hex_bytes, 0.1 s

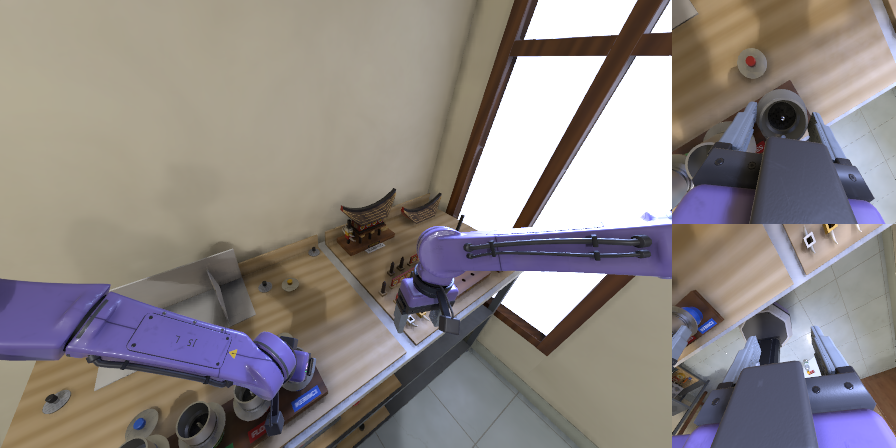R 178 470 290, 0 100 0, 98 0 18, 74. L -97 580 255, 7 91 42, 99 0 -16, 74. Base. Camera 715, 0 58 81, 100 0 0

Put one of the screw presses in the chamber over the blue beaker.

80080080080080080037384A7F47487FA80080A355800800800
